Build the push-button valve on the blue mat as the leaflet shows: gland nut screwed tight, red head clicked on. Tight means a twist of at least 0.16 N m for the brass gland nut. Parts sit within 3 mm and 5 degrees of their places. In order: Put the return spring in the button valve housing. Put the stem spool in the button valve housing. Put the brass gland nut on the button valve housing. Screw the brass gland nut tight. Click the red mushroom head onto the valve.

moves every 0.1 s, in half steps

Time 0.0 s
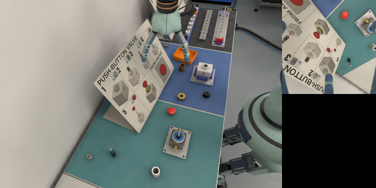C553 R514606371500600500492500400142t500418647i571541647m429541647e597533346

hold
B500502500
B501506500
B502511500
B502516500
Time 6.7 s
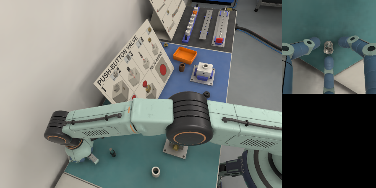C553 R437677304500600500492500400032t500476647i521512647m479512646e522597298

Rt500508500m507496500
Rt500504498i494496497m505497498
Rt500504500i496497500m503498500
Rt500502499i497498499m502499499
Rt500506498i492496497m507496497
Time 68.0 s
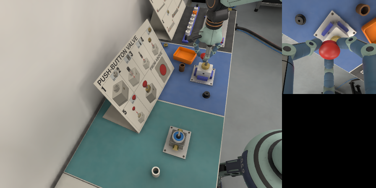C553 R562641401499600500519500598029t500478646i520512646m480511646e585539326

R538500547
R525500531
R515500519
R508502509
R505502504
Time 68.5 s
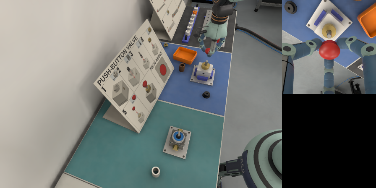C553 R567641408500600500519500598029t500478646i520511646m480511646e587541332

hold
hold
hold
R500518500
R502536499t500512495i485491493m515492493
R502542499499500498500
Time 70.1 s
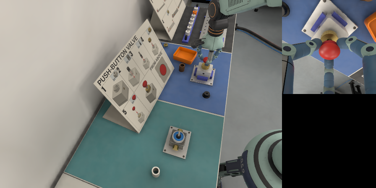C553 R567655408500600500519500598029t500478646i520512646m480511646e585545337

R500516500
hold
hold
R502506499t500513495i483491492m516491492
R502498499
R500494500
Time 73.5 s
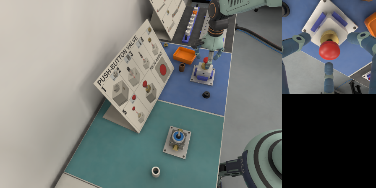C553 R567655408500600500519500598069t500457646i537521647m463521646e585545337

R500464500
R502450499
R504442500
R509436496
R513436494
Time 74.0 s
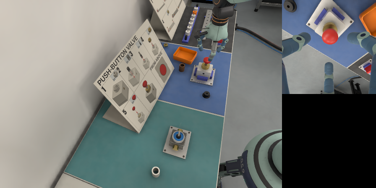C553 R568641407500600500519500598069t500457646i537521647m463521646e587541331

R514446496
R512458497
R506478498
hold
R500500500
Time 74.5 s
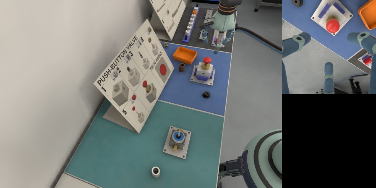C553 R571631406500600500519500598069t500457646i537521647m463521646e589538327

hold
hold
hold
hold
hold
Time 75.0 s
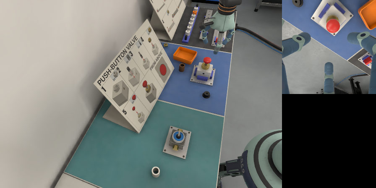C553 R571631406500600500519500598069t500457646i537521647m463521646e589538327

hold
hold
hold
hold
hold
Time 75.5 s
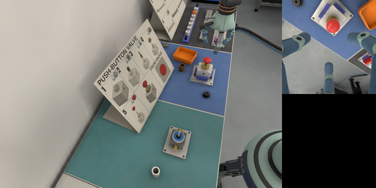C553 R571631406500600500519500598069t500457646i537521647m463521646e589538327

done
